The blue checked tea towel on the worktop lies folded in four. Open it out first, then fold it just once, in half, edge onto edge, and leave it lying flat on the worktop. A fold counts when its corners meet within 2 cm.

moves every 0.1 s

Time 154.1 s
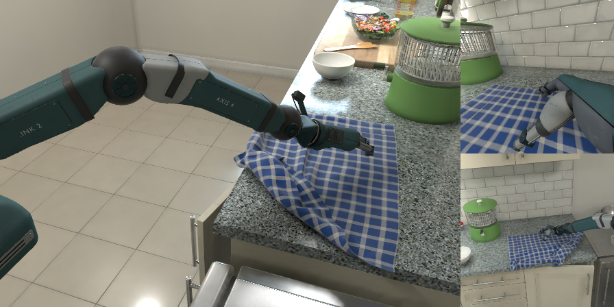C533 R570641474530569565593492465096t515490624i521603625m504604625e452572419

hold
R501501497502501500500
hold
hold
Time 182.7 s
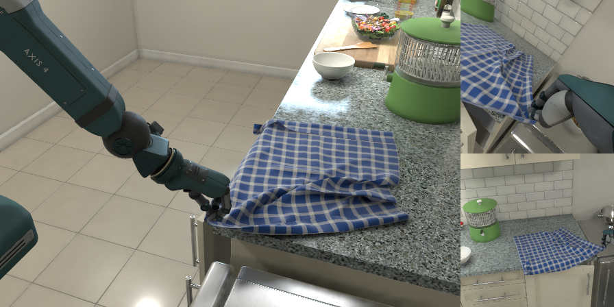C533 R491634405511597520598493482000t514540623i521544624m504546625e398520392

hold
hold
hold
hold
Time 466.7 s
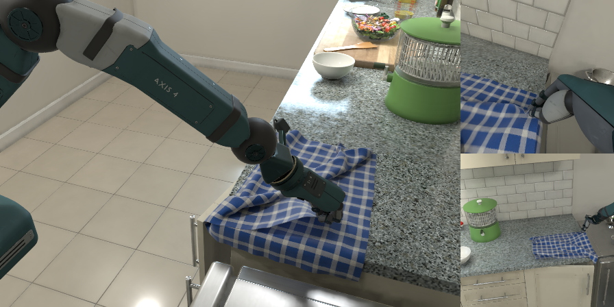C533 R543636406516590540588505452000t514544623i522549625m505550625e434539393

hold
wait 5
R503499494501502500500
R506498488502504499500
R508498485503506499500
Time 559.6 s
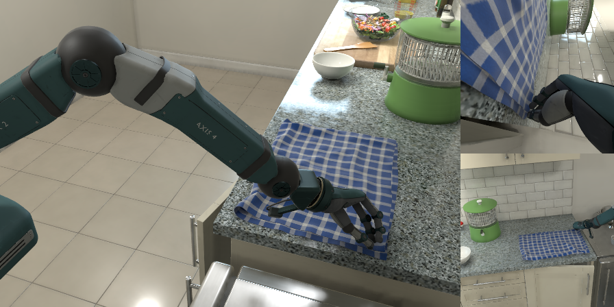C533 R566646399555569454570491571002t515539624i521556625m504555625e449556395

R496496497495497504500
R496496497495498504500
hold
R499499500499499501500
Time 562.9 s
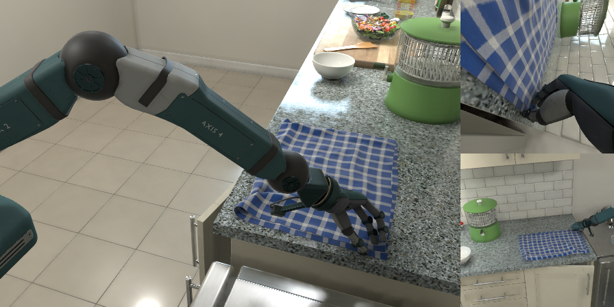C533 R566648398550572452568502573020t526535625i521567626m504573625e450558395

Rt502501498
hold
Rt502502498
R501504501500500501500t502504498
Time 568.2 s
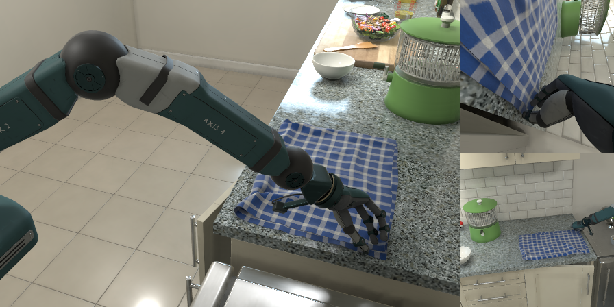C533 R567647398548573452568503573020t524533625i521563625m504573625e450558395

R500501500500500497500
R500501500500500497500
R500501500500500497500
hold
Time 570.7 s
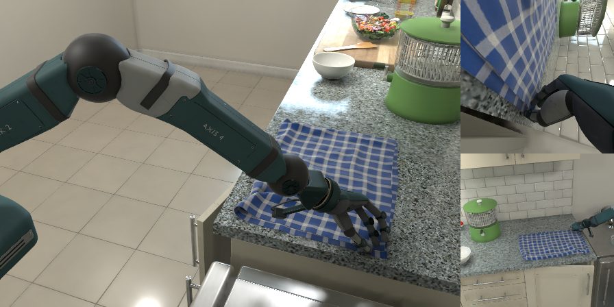C533 R568649399552570452568500573016t523537624i521563625m504573625e451559395

Rt501495502
Rt501493502
Rt501490501
R500502500t501489500
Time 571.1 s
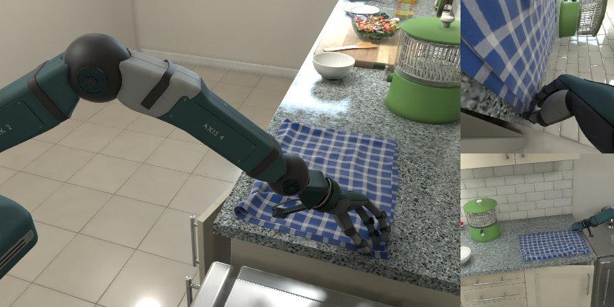C533 R568649399552570452568500573021t522532625i521563625m504573625e451559395

Rt502490499
Rt503495499
Rt503503498
R500502500t503512498
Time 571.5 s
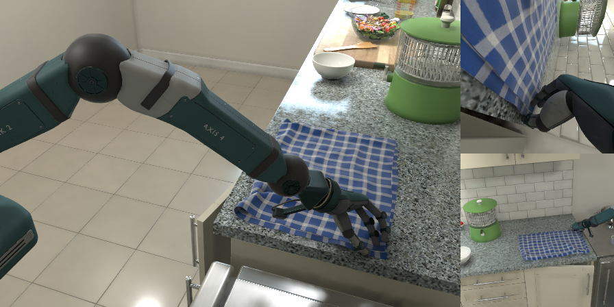C533 R568649399552570452568500573025t522527624i521563625m504573625e451559395

R500503499t503512498
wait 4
R500503501
hold
hold
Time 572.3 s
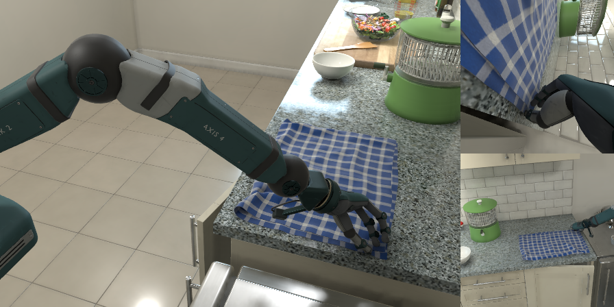C533 R568649398552570452568500573016t523537623i521563625m504573625e451559395

hold
R500504500
R500505501
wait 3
Ri500490499
hold
Ri500493500
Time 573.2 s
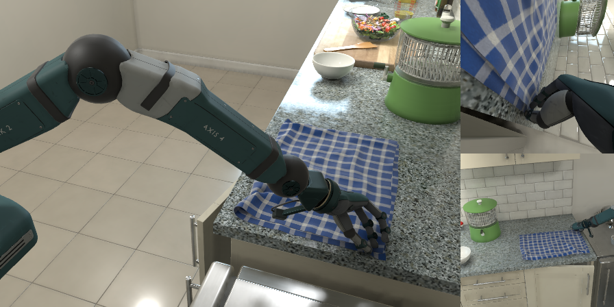C533 R568649399552570452568499573013t522536623i521555625m504573625e451559395

hold
hold
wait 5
R500500499
R500496499
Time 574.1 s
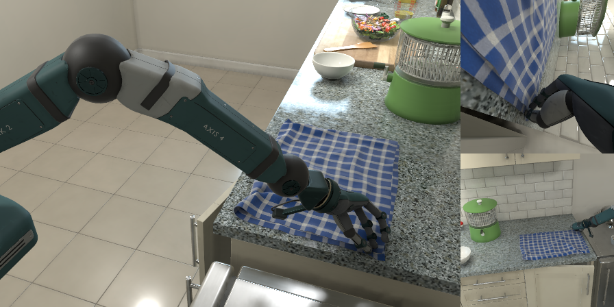C533 R568649398552570452568500573011t524537623i521555626m504573625e451559395

R500492499501501501500t502502499
R499488500503502502500t497503499
R499487501505504503500t492503499
R499489501506504503500t491503499
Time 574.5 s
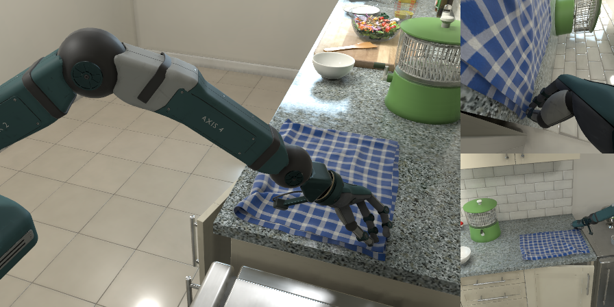C533 R567644399548574453571498571008t519540622i521555625m504573625e449557395

R499491501506505504500t493502499
R499491501506505504500
R499490502506505504500
R498491502506505504500
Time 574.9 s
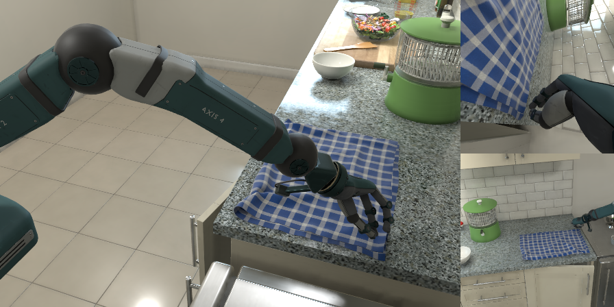C533 R567641399541581457576497565007t515542621i521555625m504573625e448555395

R498491502505504503500
R498493501504504503500
R499496500503503502500
hold
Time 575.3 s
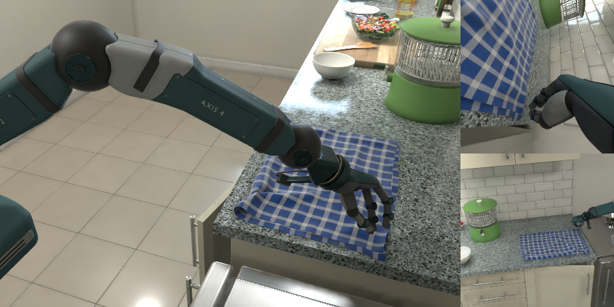C533 R566639400536584460579496561007t515542621i521555625m504573625e448554395

R500500500
hold
R499499502t500491503i500510500m500496500
R494495508504502502500t501471504i500522500m500508500
R488490514508505503500t501468503i500528500m500514500
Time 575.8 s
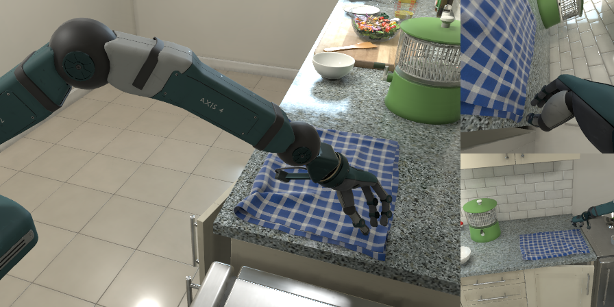C533 R564638402534586462580495560032t515525624i521569626m504575625e447553395

R482486519510507504500i500522500
R479485522511508505500
R479485524512508506500m500502500
R480486526512508506500
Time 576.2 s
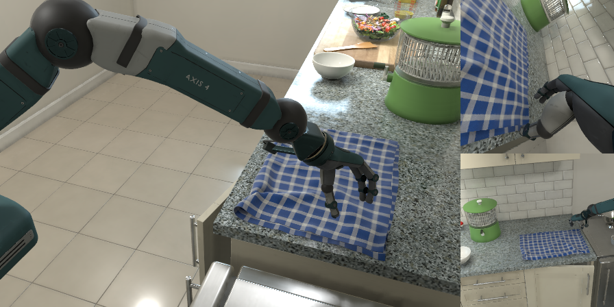C533 R556632411524593473586492550062t515509624i521586626m504586625e442547397

R479486528512508506500
R476486530511508507500
R473487532510506507500
R471488533509505506500
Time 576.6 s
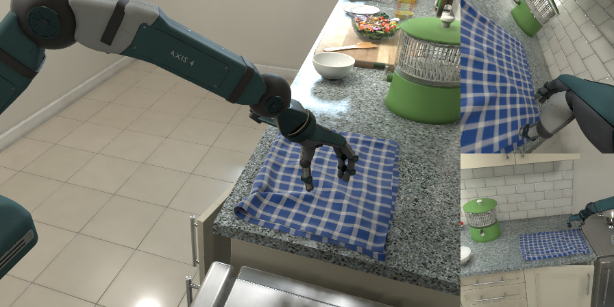C533 R545627424514598486592493540062t515508624i521586626m504586625e435541400

R471490533507503505500
R471492533506502505500
R472494533505501505500
R472495533505500505500
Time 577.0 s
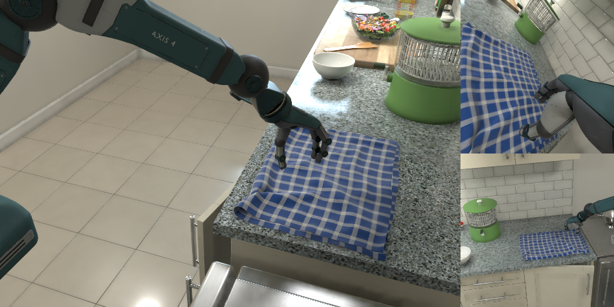C533 R533624437507600494593496537062t515508624i521586626m504586625e428535404

R472494534504500505500
R472494534504500505500
R475495530503499504500
R480496525503499503500
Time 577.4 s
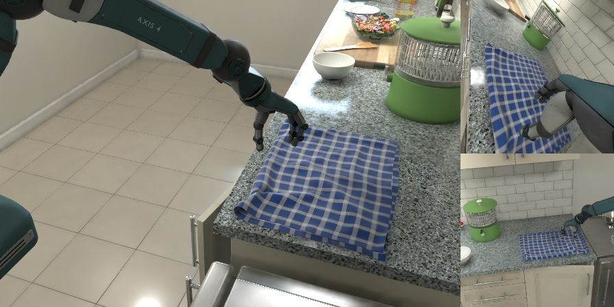C533 R523622449501600499593499537062t515508624i521586626m504586625e422532407

R488498515
hold
hold
hold
R500508490500502500500t500513500i500489500m500488500
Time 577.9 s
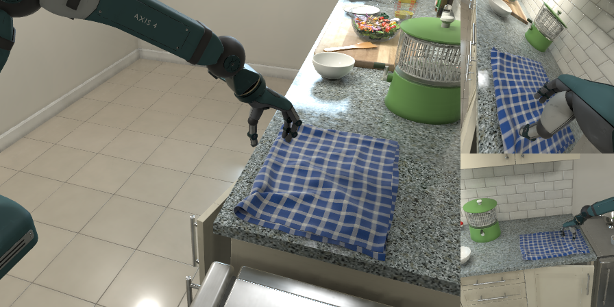C533 R521621452500600500593500537062t515508624i521586626m504586625e421531408

R501516478500504500500
R503523466500506500500t500512500i500489500m500488500
R505526460500507500500t500503499i500497499m500498499
R504527457500508500500t501516497i500489498m500494499
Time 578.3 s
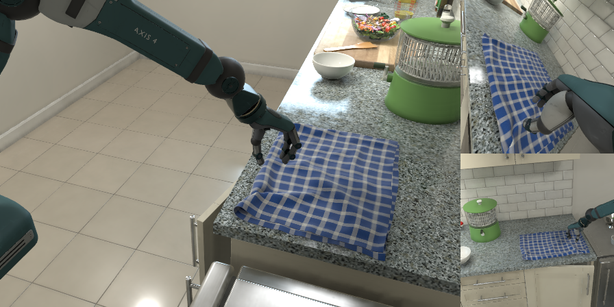C533 R522630440500600500595500530037t515521624i521574625m504573625e423532405

R503527459500508500500t500502500i500496500m500497500
R502527468500506500500t500503500i500497500m500498500
R502528478500504500500t501515496i500489497m500493498
R501527488t499497500i500501500m500500501
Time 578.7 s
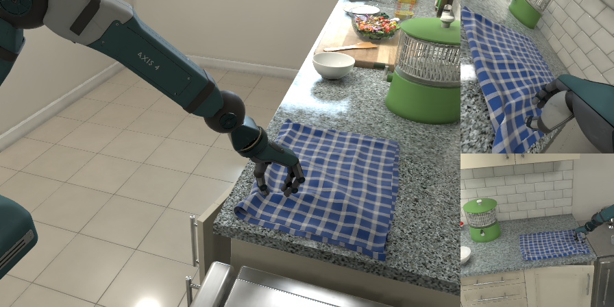C533 R523641427500600500598500522023t516530623i521566624m504569624e427534401

R501522495t499494501m500501501
R501513499
hold
hold
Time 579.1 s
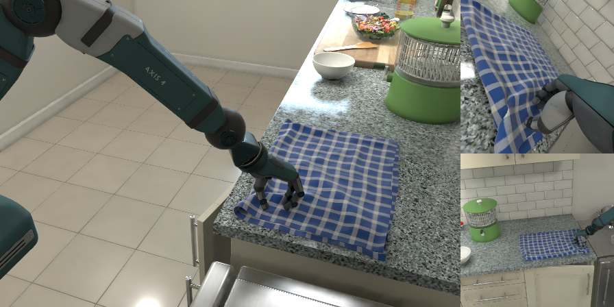C533 R523647426500600500598500521030t515525624i521569625m504570625e430537402

hold
hold
R499503500
R499506500
R500508500
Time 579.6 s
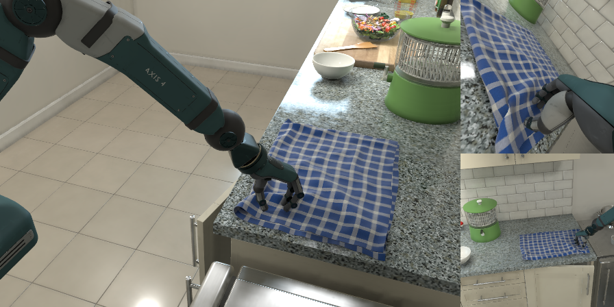C533 R523648426500600500598500521030t515524624i521570625m504570625e431537402

R500507500
hold
hold
hold
R500502498
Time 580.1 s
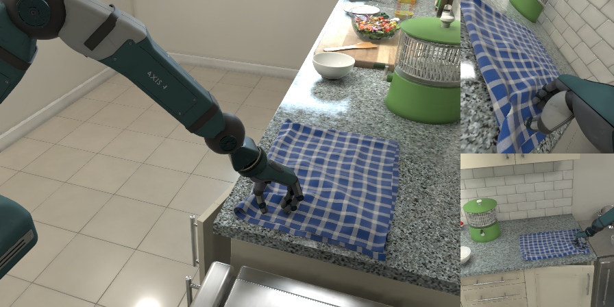C533 R523649426500600500598500521030t515524624i521570625m504570625e432538402

R500503495500501500500m500501500
R499503493t500499501
R499503492500501500500t500499501
R500503492500501500500
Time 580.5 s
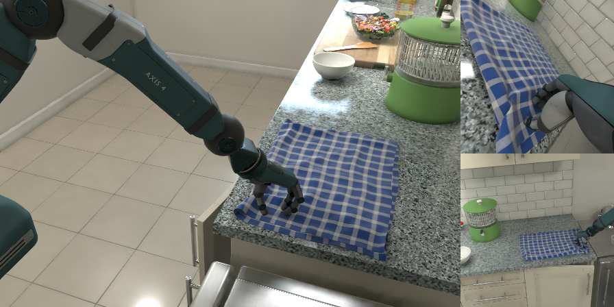C533 R523649424500600500598500520030t516525624i521570625m504570625e431538401

R500503492500501500500
R500503495500501500500t498497500
Rt497497500
R499503499
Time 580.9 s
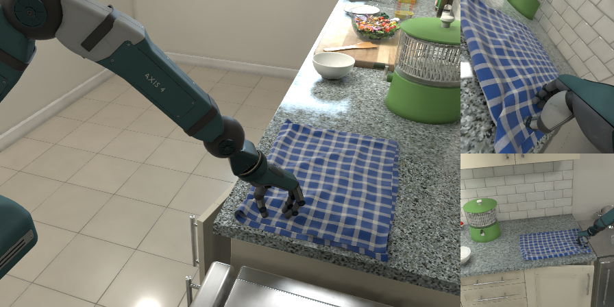C533 R523649422500600500598500518030t516525624i521570625m504570625e431537401

hold
Rt497497500m500499500
Rt497497501
Rt497497501
Rt498497501
hold
R500503499
R501502498
R503502496500501500500t498497500
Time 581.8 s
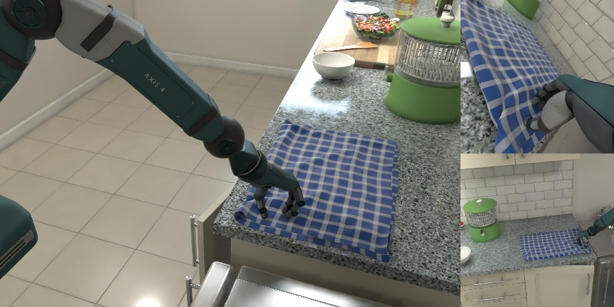C533 R523649422500600500598500518031t515524625i521570625m504569625e431537400

R504502495
R504502496
R502502497t499499500
Rt499500500
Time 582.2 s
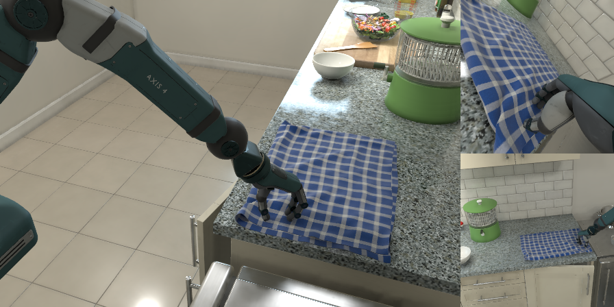C533 R524649420500600500598500517033t514521625i521570625m504569625e432538400

Rt499501500m500501500
hold
R500500500t499496499i500505500m500506500
R500492500t499495499
R500484500m500504500
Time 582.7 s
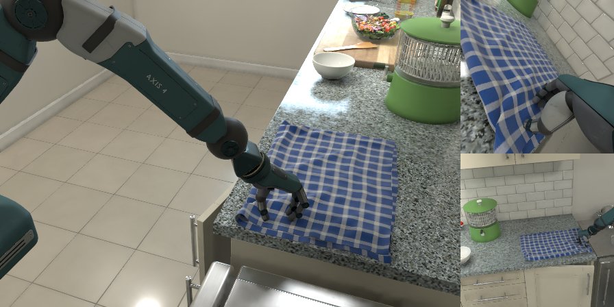C533 R524648420500600500598500517040t514519624i521573625m504574625e432537400

R498477501t501498500
R496476504500499500500t501501500
R494475513500498500500
R492474521500496500500
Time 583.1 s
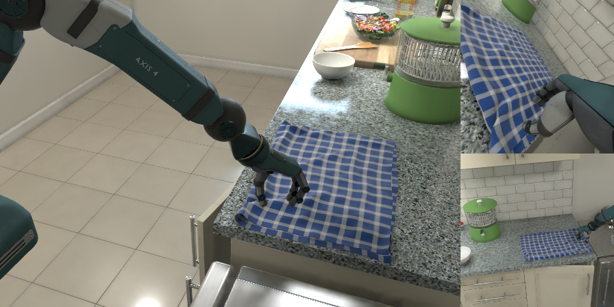C533 R523639422500600500598499519042t515518624i521575625m504575625e426533400

R489474527500495500500
R487474530500494500500
R486475530500494500500
R486476528500494501500
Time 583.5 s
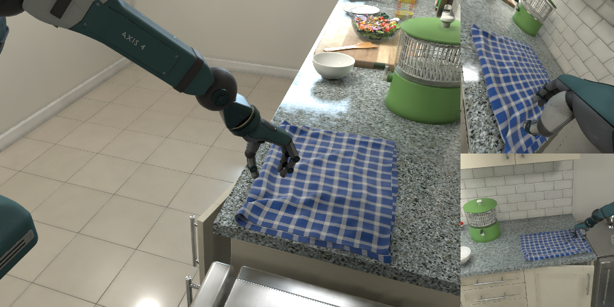C533 R518628433501600500596499527042t515518624i521575625m504575625e419529402

R487479524500495501500
R490483519500496500500
R495491511
R498497505500499500500
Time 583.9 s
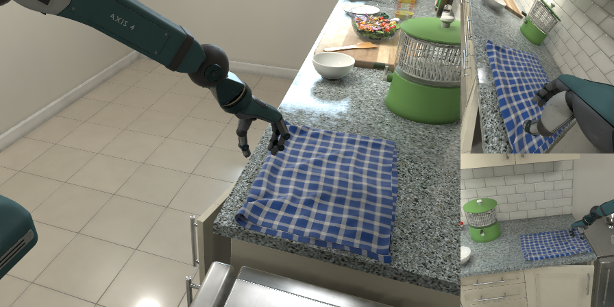C533 R514621441501600500595499532042t515518624i521575625m504575625e414527403

hold
hold
R489496510500497500500t500491500i500510500m500509500
R478492520500495500500t500479500i500522500m500521500
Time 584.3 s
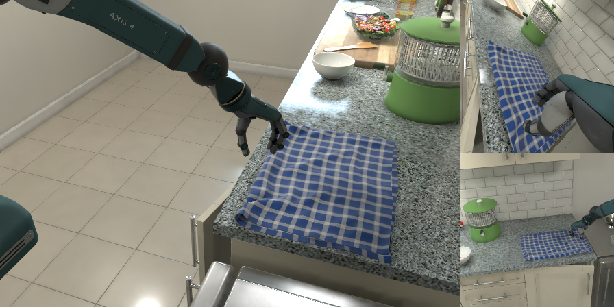C533 R513621442500600500594500533045t515517624i521577625m504577625e413526403

R467489529500492500500t501474500i500527500m500528500
R462488535500491500500t501478499m500522500
R461487537500490501500i500510498
R462486538500490501500
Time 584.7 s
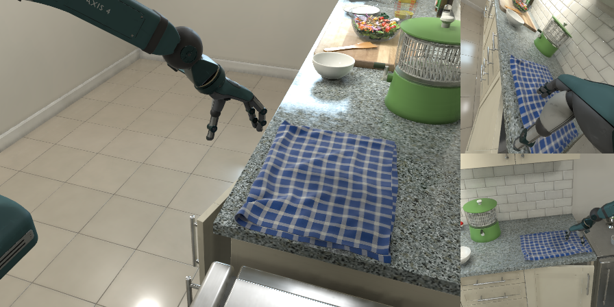C533 R499616455500600500589500545096t515489623i521604625m504605626e404523403

R462485539500489500500
R460485541500489500500
R460484540500489501500
R462485538500490501500
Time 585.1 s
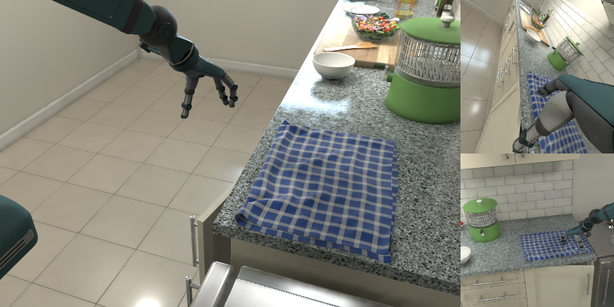C533 R483610470500600500581500558096t515488623i521602626m504606626e397521403

R467489532500491501500
R473492526500492500500
R483496516
R492499507
